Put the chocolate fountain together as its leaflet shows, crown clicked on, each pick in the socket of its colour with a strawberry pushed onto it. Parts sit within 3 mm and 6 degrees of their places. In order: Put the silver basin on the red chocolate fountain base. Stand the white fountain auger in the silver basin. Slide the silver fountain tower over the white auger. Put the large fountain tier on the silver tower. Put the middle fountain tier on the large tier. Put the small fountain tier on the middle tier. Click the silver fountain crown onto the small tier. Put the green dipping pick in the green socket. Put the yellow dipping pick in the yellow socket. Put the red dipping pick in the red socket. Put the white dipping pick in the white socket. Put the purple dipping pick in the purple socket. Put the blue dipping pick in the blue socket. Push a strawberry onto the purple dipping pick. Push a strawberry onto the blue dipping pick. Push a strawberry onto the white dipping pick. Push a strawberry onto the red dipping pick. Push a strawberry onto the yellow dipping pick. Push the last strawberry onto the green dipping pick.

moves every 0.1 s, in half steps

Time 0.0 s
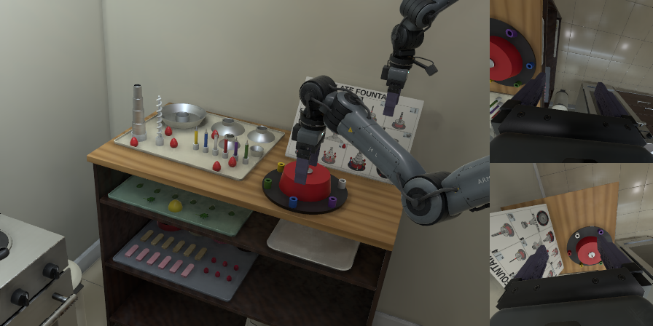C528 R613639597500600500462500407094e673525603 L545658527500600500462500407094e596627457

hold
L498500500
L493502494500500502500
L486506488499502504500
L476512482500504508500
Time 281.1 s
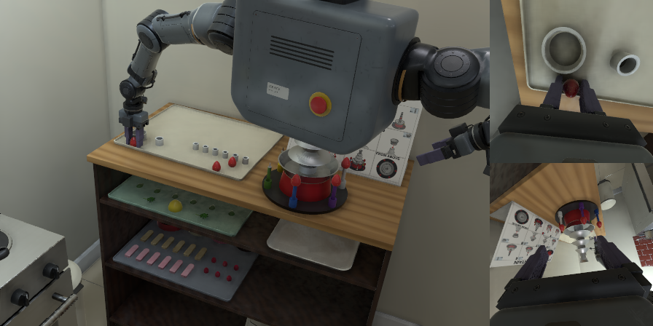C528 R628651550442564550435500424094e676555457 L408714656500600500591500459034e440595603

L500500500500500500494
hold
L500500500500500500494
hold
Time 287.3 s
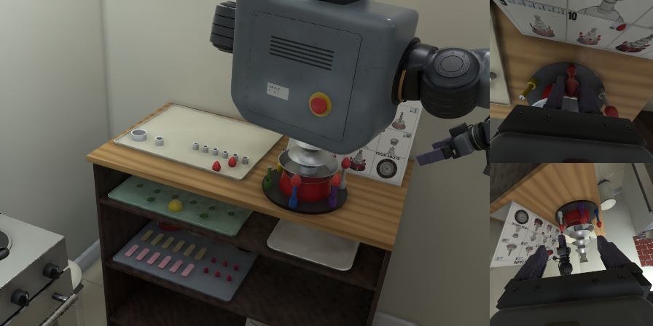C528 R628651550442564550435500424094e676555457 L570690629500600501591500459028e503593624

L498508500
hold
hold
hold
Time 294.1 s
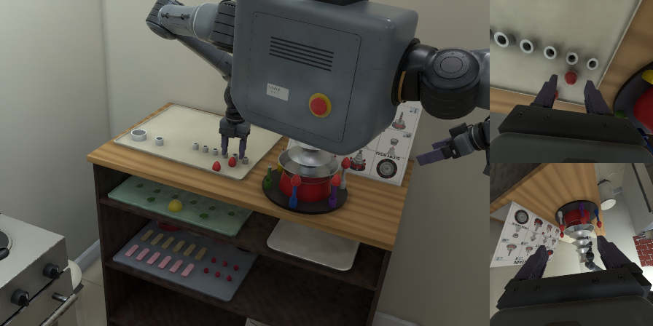C528 R628651550442564550435500424094e676555457 L498705630500600500594500466052e445587610

L502520499
L502528499
L500532500
L498528500
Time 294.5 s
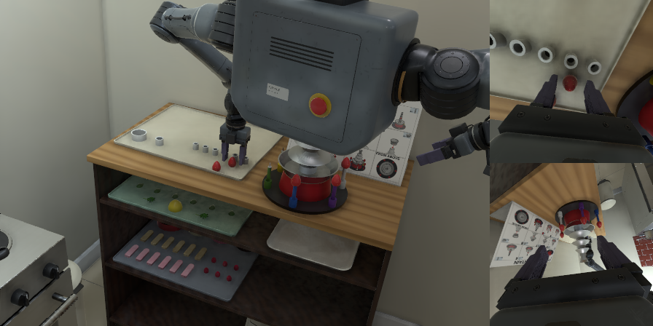C528 R628651550442564550435500424094e676555457 L499711630500600500594500466052e448590611

L498522500
L500514502
L500508500
L500504500
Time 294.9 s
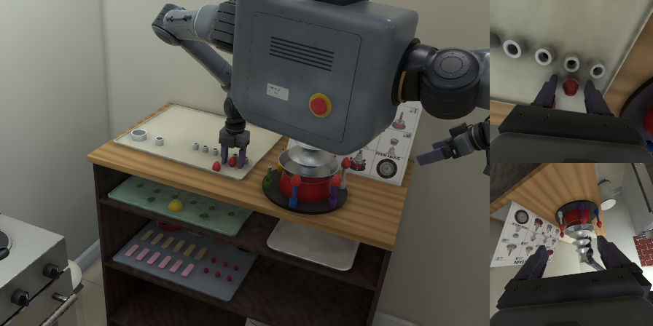C528 R628651550442564550435500424094e676555457 L498714630500600500594500465052e449592611

hold
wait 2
L498500500500500500494
hold
L498500500
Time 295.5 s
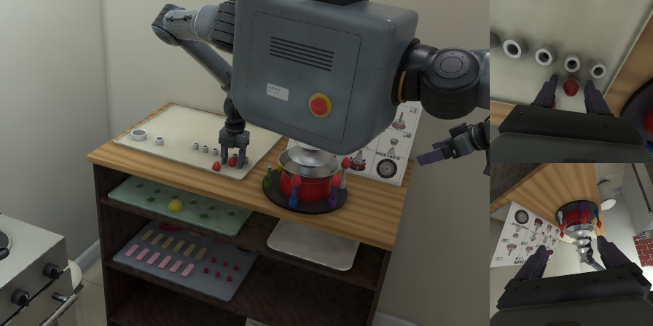C528 R628651550442564550435500424094e676555457 L498714630500600500594500465052e449592611

hold
L500500500500500500494
hold
L500500500500500500494
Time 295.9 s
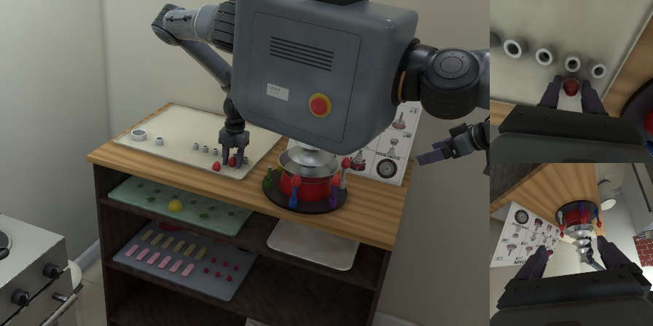C528 R628651550442564550435500424094e676555457 L498714630500600500594500465040e449592611

hold
L500500500500500500494
hold
L500500500500500500494
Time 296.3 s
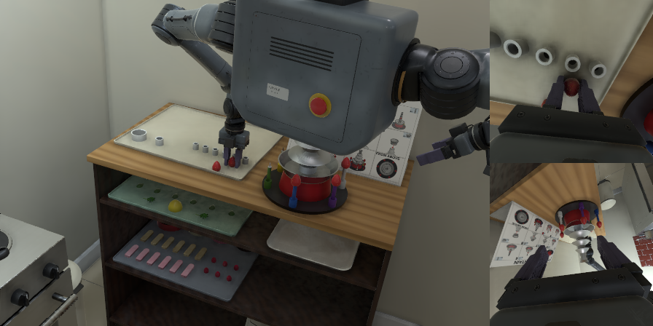C528 R628651550442564550435500424094e676555457 L498714630500600500594500465029e449592611

hold
L500500500500500500494
hold
L500498500
L500488500
L500474500500498500500
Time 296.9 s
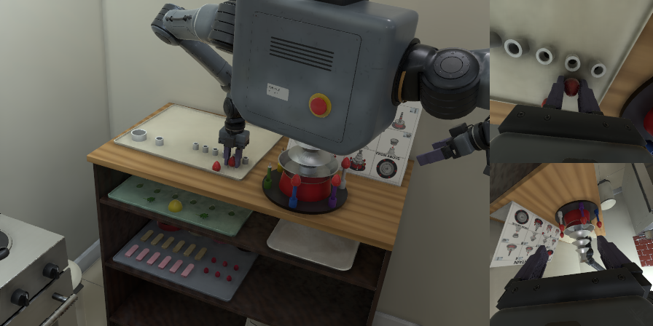C528 R628651550442564550435500424094e676555457 L498713630500600500594500465029e448591611

L500458500
L502448500500494500500
L514440501498486500500e492474498
L526438502498478500500
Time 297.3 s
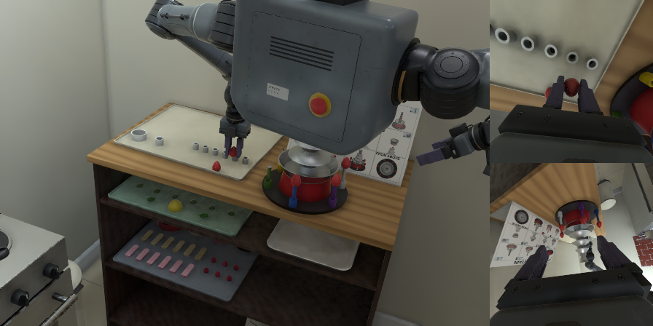C528 R628651550442564550435500424094e676555457 L498704630500600500595500469029e445586610

L537446501500472502500
L540456495500470502500
L546460499500468500500
L547464503500468500500
